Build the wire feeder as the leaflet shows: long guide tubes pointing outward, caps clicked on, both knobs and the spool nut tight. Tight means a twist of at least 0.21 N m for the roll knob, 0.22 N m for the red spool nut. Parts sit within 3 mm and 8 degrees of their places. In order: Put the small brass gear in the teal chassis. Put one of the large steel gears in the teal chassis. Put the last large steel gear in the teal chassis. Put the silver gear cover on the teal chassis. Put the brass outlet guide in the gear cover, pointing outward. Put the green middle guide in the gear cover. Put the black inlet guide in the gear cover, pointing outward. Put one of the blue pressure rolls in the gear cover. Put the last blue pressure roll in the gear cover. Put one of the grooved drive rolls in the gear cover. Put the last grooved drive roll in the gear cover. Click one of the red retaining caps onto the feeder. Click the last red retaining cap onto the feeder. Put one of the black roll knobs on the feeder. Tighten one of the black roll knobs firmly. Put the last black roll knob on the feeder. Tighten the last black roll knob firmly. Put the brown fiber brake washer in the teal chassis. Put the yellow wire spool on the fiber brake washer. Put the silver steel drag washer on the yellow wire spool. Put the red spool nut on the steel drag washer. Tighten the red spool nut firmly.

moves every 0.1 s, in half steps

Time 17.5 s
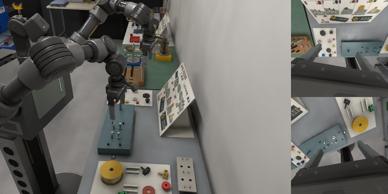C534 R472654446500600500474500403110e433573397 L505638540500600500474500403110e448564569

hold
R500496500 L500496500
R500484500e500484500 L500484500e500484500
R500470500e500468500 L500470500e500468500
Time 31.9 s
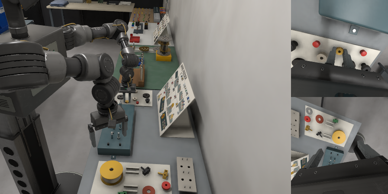C534 R469654401500600500414500450110e430561359 L475716555500600500400500502022e458611603

L498438499
L498418499
L500410500
L500412500e487458508
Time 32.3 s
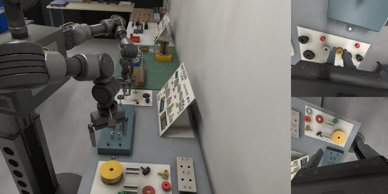C534 R469654401500600500414500450110e430561359 L475700555501600500400501502022e455604606

L499412491
L498414479
L495432456e527452473
L492452432
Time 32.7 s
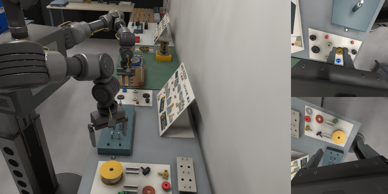C534 R469654401500600500414500450110e431561359 L474682551501600500400501502022e456595605

L488476417e565460434
L488492410
L488498410
L488498410
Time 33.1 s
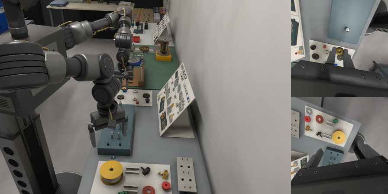C534 R469654401500600500414500450110e430561359 L472679533500600501400500502022e470589588

L486498410
L485500407e554484402
L487498408
L488498410
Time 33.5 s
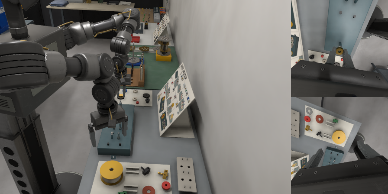C534 R469654401500600500414500450110e430561359 L469679513500600501400500502022e481586567

L488500410
L489502408
L489500408e519494399
L487500408
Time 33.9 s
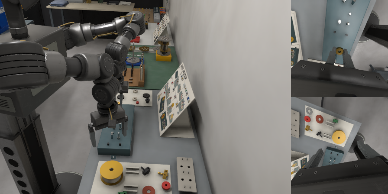C534 R469654401500600500414500450110e430561359 L466679494500600501400500502022e487585544

L486500410
L486502410
L488510412e498506411
L491524422
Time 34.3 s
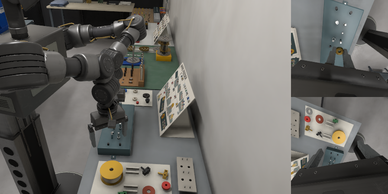C534 R469654401500600500414500450110e430561359 L464680477500600501400500502022e487586524

L493540448
L497552476
L499546496
L499530502
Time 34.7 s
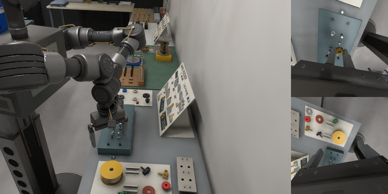C534 R469654401500600500414500450110e430561359 L462690467500600501400500502022e488594515

L499516502
hold
hold
hold
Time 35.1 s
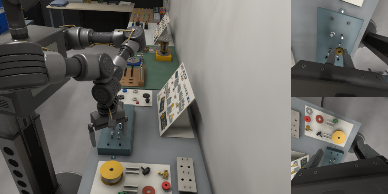C534 R469654401500600500414500450110e430561359 L462692467500600500400500502022e488596515

L500506500
L498516499
L498524499
L499528497
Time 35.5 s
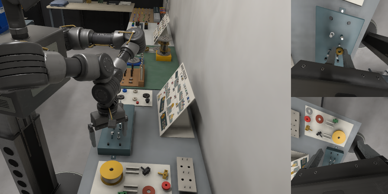C534 R469654401500600500414500450110e430561359 L462695467500600500400500502022e488598514

L499530497
L500530500
L499526502e501518498
L499520502
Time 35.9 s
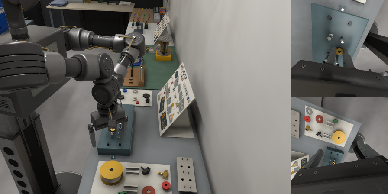C534 R469654401500600500414500450110e430561359 L462701467500600500400500502022e488603514

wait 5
L500500500
hold
hold
L500502500
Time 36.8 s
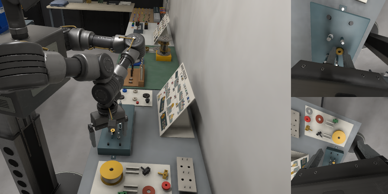C534 R469654401500600500414500450110e430561359 L462702467500600500400500502022e488604513

hold
L499502502
L499502502
hold
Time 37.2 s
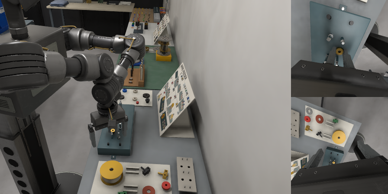C534 R469654401500600500414500450110e430561359 L462703467500600500400500502022e488605514

hold
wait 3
L500502500
L500504500
L500508500
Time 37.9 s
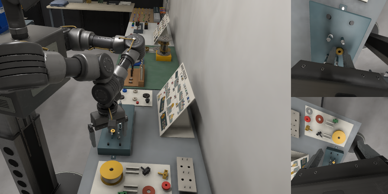C534 R469654401500600500414500450110e430561359 L462704467500600500400500502022e488605514

L500508500
L500508500
L500508500
L500506500
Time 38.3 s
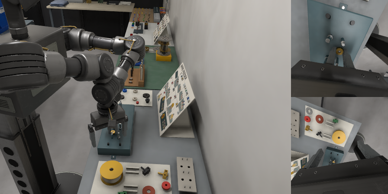C534 R469654401500600500414500450110e430561359 L462705467500600500400500502022e488607513

L500504500
hold
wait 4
L499500502500500500515
hold
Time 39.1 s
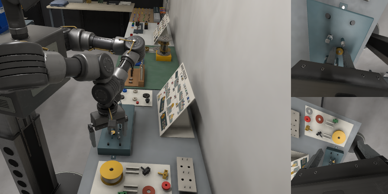C534 R469654401500600500414500450110e430561359 L462706467500600500400500502022e488607514

hold
hold
hold
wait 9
L500488500
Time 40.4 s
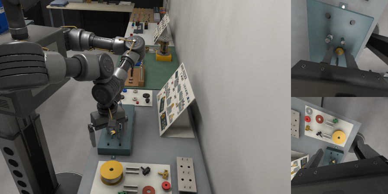C534 R469654401500600500414500450110e430561359 L462706468500600500400500502037e488607514

L500476500
L500466500
L498458499
L500442500e499446504
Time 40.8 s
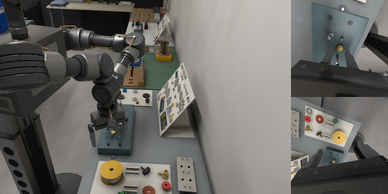C534 R469654401500600500414500450110e430561359 L462699467500600500400500502037e488602514

L501426504500502500504
L500420519500504500500
L500420540499508502500
L500446567499512502500
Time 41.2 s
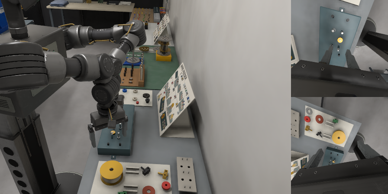C534 R469654401500600500414500450110e430561359 L462683471500600500400500505041e488588521

L499474590500516500503
L501492599502520501500e499486592
L500498601502520501503
L499500598500520500500
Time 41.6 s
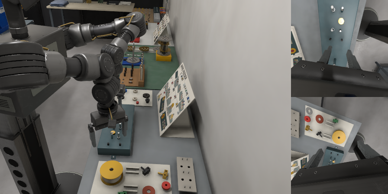C534 R469654401500600500414500450110e430561359 L462679491500600500402500518047e487584540

L498500600500520500503
L500498601502520501500
L501498597502518501503e467486601
L500500580502516501500e462434561
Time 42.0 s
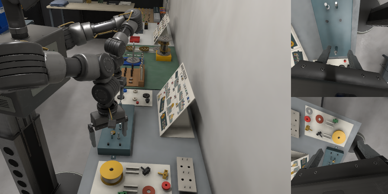C534 R469654401500600500414500450110e430561359 L463679513500600500405500533053e482585564

L499500558500512500500e463392511
L500496546500510500500e465390485
L505496545502508501503
L507500565502512501500
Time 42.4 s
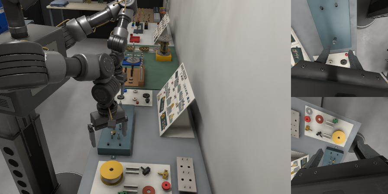C534 R469654401500600500414500450110e431561359 L463679523500600500408500540056e475566567

L506502590499516502503e445534623
R502498507500500500500 L500502607500518500500
L494502605501518498504e414562641
L494500601501520498500e401584637
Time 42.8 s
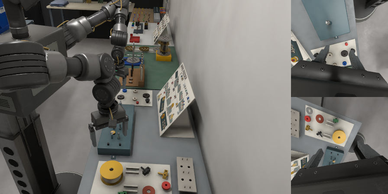C534 R469654402500600500414500450110e430561358 L463679544500600499414500552063e460575595

R497500495 L497502596502520501500e395598622
L500514594502520501500e400602592
L501534592502518501503e410598568
L501558571503512499500
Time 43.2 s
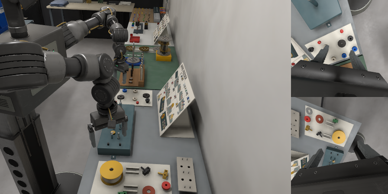C534 R469654401500600500414500450110e430561358 L463683564500600499423500564066e439597616

L500580542503506499500e479548514
L502586515
Re500500500 L501582503e517530493
L501568498
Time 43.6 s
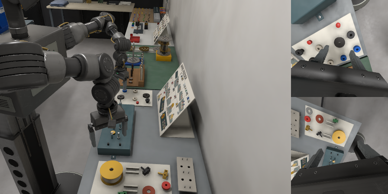C534 R469654401500600500414500450110e430561358 L463700569500600500425500566066e437605617

L498560499
L502546501501500498500
L500538500e508520494
L501530498
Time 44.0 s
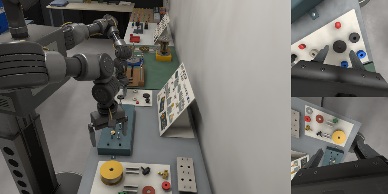C534 R469654401500600500414500450110e430561358 L463710569500600500425500566066e441609615

L498526499
L501520498
L500516500
L500512500
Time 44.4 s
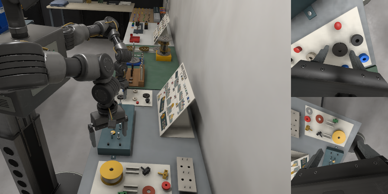C534 R469654401500600500414500450110e430561358 L463716569500600500425500566066e442611615

L498510499
hold
L500502500
hold
hold
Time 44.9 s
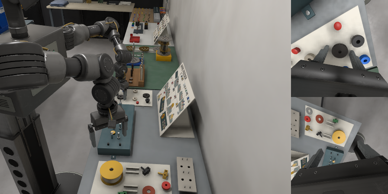C534 R469654401500600500414500450110e430561358 L463717569500600500425500566066e443611614

hold
L500500500500500500496
hold
L500500500500500500496
L500498500500500500496
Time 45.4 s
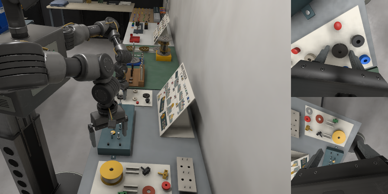C534 R469654401500600500414500450110e430561358 L463717569500600500425500566062e443611614

hold
hold
L500500500500500500496
hold
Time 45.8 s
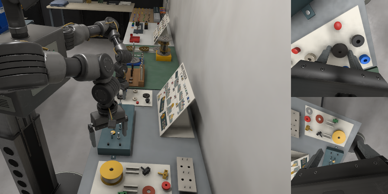C534 R469654401500600500414500450110e430561358 L463717569500600500425500566054e443611614

L498500499500500500496
hold
L500500500500500500496
hold
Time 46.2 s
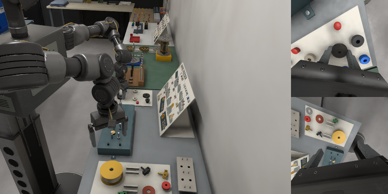C534 R469654401500600500414500450110e430561358 L463717569500600500425500566046e442611614

L500500500500500500496
hold
L500500500500500500496
L500500500500500500505
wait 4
L500488500
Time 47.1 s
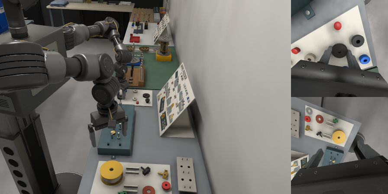C534 R469654401500600500414500450110e430561358 L463717569500600500425500566046e443611614

L500476500
L500462500
L498450499
L498432499
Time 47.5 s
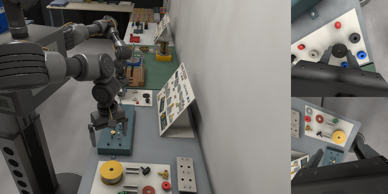C534 R469654401500600500414500450110e430561358 L463709570500600500425500566046e439609616

L498416499
L501404498
L500402494
L500416475
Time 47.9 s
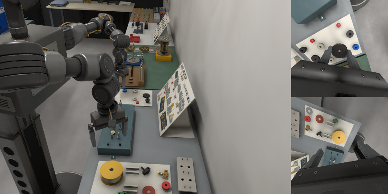C534 R469654401500600500414500450110e430561358 L463690569501600500425501566046e434605619

Re500500500 L499434456e538464480
L501452435e566448464
L501472415
L499490410499502502500e595438429
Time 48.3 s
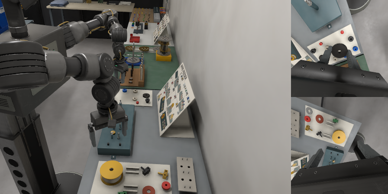C534 R469654401500600500414500450110e431561358 L463680556500600500425500566046e447596611

L499498430e573412426
L500498454e552388426
L500496466498498499500e540410433
L502496467
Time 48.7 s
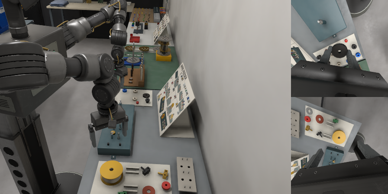C534 R469654401500600500414500450110e430561358 L463679544500600500425500566046e461577595

L503500457e538468439
L504500432e557458398
L503498404e566448361
L497496390
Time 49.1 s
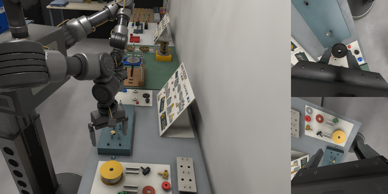C534 R469654402500600500414500450110e430561358 L463680531500600500425500566046e472568575

L495496389500500500500e550490373
L495496394e545518397
L498500399e539540414
L499500401e531534413
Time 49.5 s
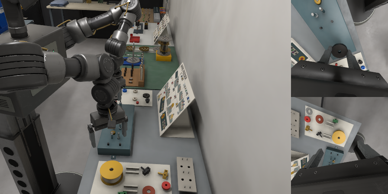C534 R469654401500600500414500450110e430561358 L462679508500600501425500566046e482570551

L502500398
L502498394
L498498393
L497496394e494498400
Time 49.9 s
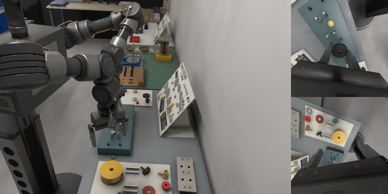C534 R469654401500600500414500450110e430561358 L463679489500600500425500566046e484573529

L497500401
L499502410
L500508418
L501520435
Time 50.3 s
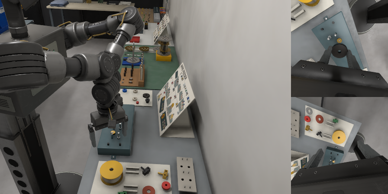C534 R469654401500600500414500450110e430561358 L462680466500600500425500566046e482574511

L499530449e495526450
L498536472
L499538489
L500536500
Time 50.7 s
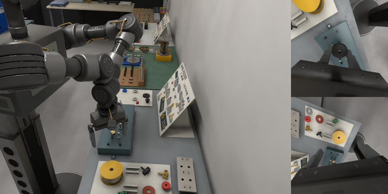C534 R469654401500600500414500450110e430561358 L462687458500600500425500566046e482581503

L501528503
L500520500
L498516499
L498514499
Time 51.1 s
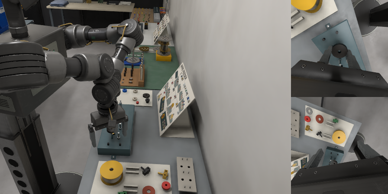C534 R469654401500600500414500450110e430561358 L462693459500600500425500566046e483585502

L500510500
hold
hold
hold
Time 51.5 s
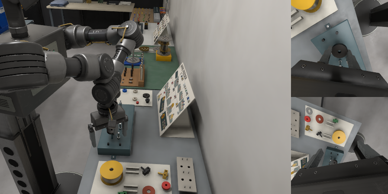C534 R469654401500600500414500450110e430561358 L462694458500600500425500566046e483587502

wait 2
L497504501
L497508501
L497514501
L500516500e500510494
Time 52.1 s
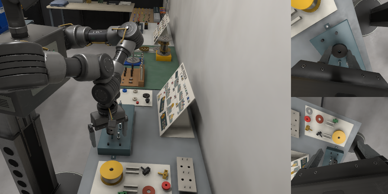C534 R469654401500600500414500450110e430561358 L462696459500600500425500566046e483588502

L500520500
L500520500
L499520502
L499518502
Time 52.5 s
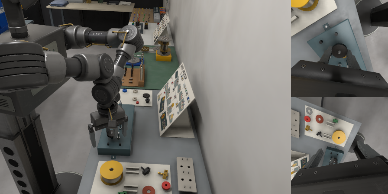C534 R469654401500600500414500450110e430561358 L462700459500600500425500566046e483591501

L497516501
L497512501
hold
hold
